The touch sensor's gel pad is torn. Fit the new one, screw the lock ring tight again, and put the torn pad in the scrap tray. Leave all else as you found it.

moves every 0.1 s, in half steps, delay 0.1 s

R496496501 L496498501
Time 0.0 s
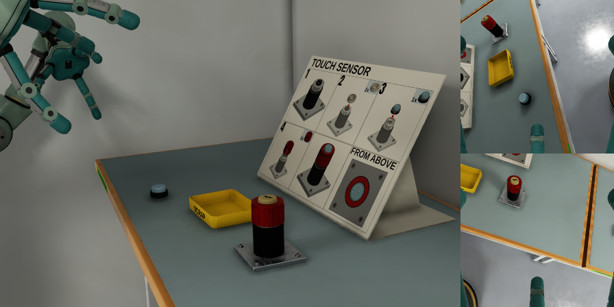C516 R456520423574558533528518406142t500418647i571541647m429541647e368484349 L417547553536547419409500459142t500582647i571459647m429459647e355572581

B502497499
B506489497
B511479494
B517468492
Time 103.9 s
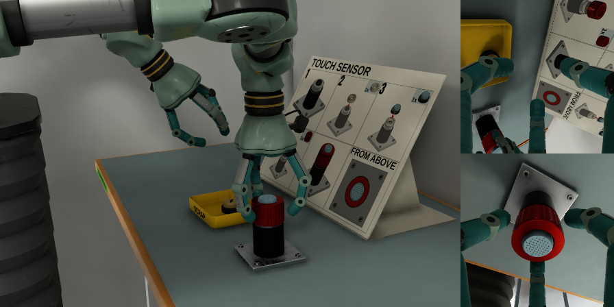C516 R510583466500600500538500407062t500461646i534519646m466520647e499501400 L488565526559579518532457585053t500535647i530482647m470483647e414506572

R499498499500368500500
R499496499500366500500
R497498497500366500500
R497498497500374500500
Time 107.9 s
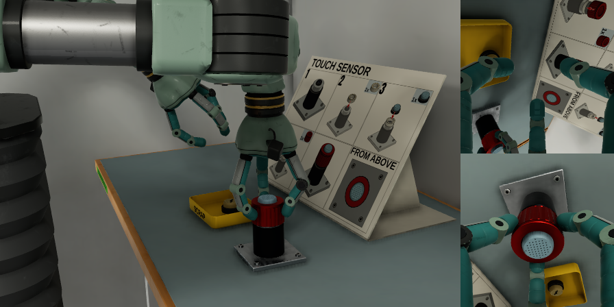C516 R510584466500600500409500542045t500470646i527515645m474515646e499513397 L488565526559579518532457585053t500535647i530482647m470483647e414506572

R496496496500566500500
R497496497500570500500
R497496497500566500500
R497496497500562500500i472486486
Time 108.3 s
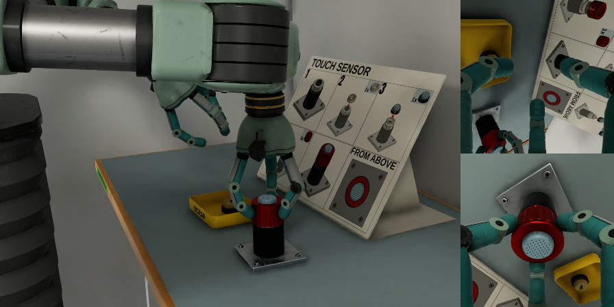C516 R510584466500600500428500570045t500470646i527515645m474515646e499515397 L488565526559579518532457585053t500535647i530482647m470483647e414506572

R497494497500552500500
R497496497500546500500
R497496497500540500500
R497496497500540500500
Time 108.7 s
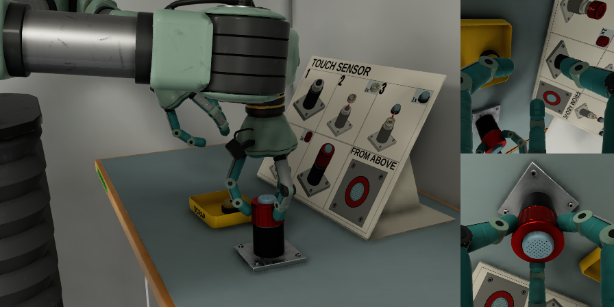C516 R510584466500600500456500590045t500470645i527515645m474515646e499517397 L488565526559579518532457585053t500535647i530482647m470483647e414506572

R497496497500538500500
R497494497500540500500
R497494497501540501500
R497496497500540500500
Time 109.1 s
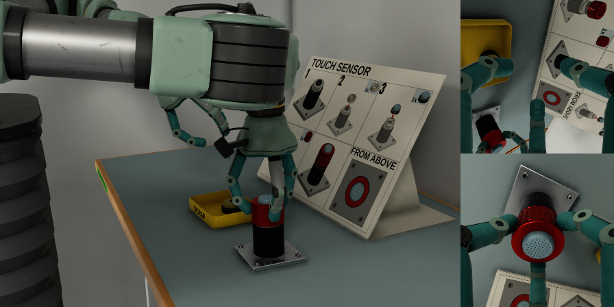C516 R510584466500600500479500598045t500470645i528514646m474516646e499519397 L488565526559579518532457585053t500535647i530482647m470483647e414506572

R496496498501540499500i470488486m525482486
R494496497501538499500
R494496497500532500500
R496496498500524500500i469490485m524481486
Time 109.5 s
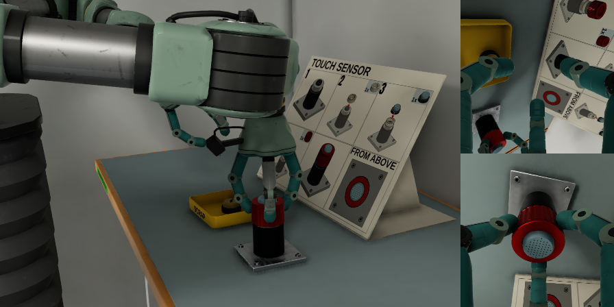C516 R510584466500600500502500600045t500470645i529513646m475517646e499520396 L488565526559579518532457585053t500535647i530482647m470483647e414506572

R496494498500518500500
R496494498500516500500i468492485m522478486
R497498497500496500500
Ri467494485m521476486
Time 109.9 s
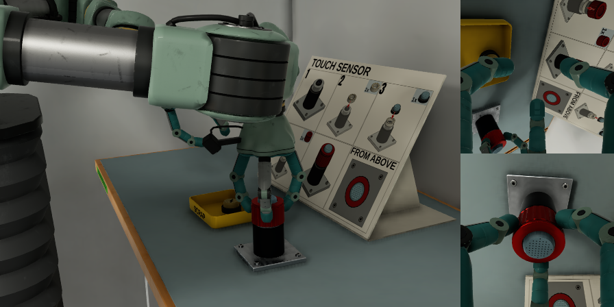C516 R510584466500600500514500599045t500470645i529512646m476519646e499521396 L488565526559579518532457585053t500535647i530482647m470483647e414506572

hold
hold
hold
R499494499t500512496i482494494m514488494
R499492499t500501500i498499500m501499500
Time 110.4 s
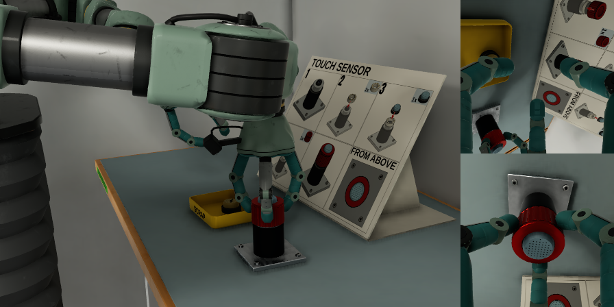C516 R510584466500600500509500600045t500470645i528513645m475518646e499521396 L488565526559579518532457585053t500535647i530482647m470483647e414506572

Rt500499500i501501500m499500500
R499490499t500498500i502502500m498501500
R499478499t500497500i502502500m497501500
R497462497t500493500i505504500m493503500
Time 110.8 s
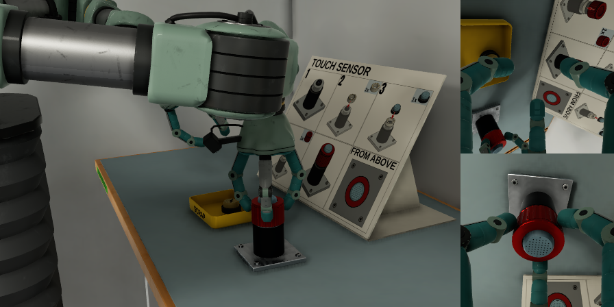C516 R510583466500600500510500599050t500468646i531514646m473520646e499520396 L488565526559579518532457585053t500535647i530482647m470483647e414506572

R499442493501500499500t500483500i512509500m485506500
R500428486502500496500t500477500i518513500m479509500
R510424461506500483500t500474500i522516500m476511500
R516432430509500469500t500481500i518512500m481510500
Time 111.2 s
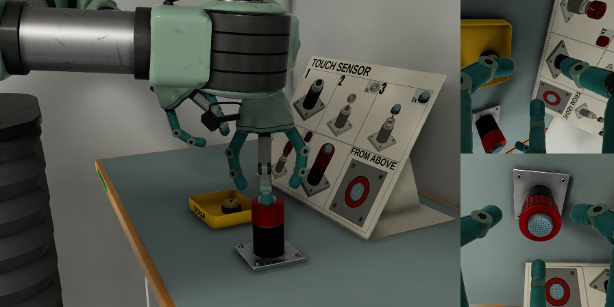C516 R510573465502600501510499599086t500448646i544524647m457526647e499515395 L488565526559579518532457585053t500535647i530482647m470483647e414506572

R524448400513500458500t500488500m488506500
R529458385516500452500
R529466379516502450500
R529466382516500450500
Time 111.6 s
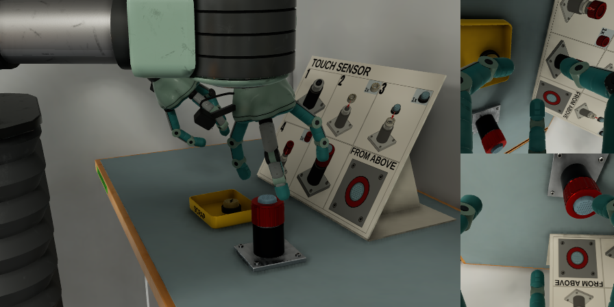C516 R516564448528596509509488599119t500432646i559533647m442534647e499509376 L488565526559579518532457585053t500535647i530482647m470483647e414506572

R526470393513500455500
R523474410513500461500
R516480433508500471500
R510486452505500479500
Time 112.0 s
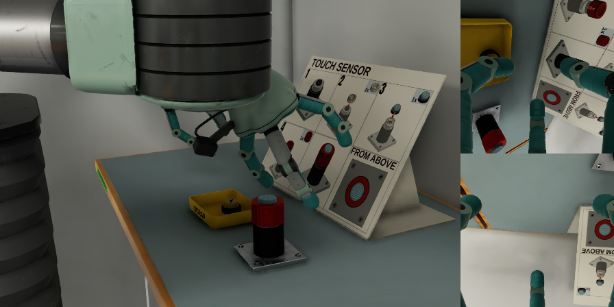C516 R521558430552584516504478597119t500432646i559533647m441534647e492509352 L488565526559579518532457585053t500535647i530482647m470483647e414506572

R505492473503500489500
hold
hold
R499496501
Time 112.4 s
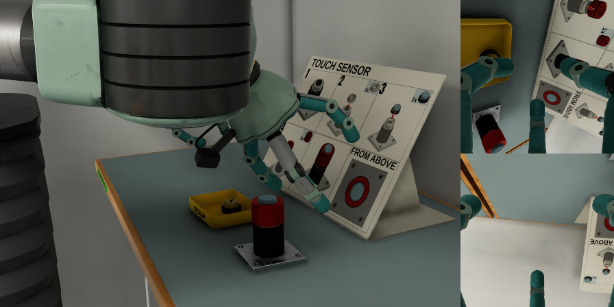C516 R523557425558579518503476597119t500432646i559533647m441534647e489510344 L488565526559579518532457585053t500535647i530482647m470483647e414506572

hold
hold
hold
hold
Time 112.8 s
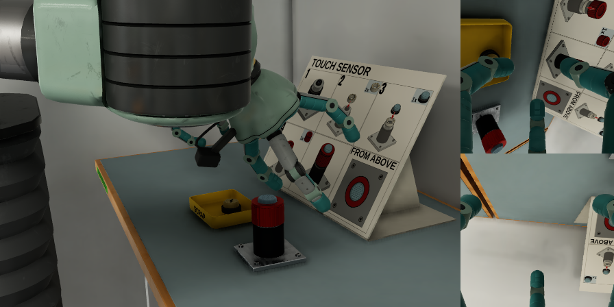C516 R523557425558579518503476597119t500432646i559533647m441534647e489510345 L488565526559579518532457585053t500535647i530482647m470483647e414506572

hold
hold
hold
hold
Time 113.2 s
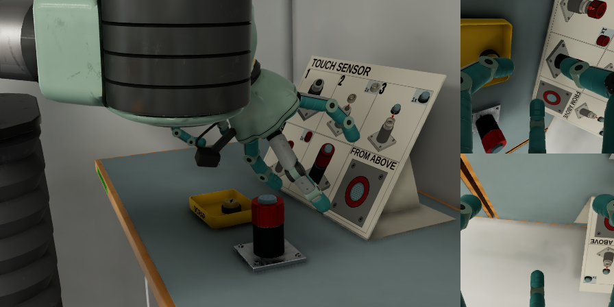C516 R523557425558579518503476597119t500432646i559533647m441534647e489510345 L488565526559579518532457585053t500535647i530482647m470483647e414506572

done
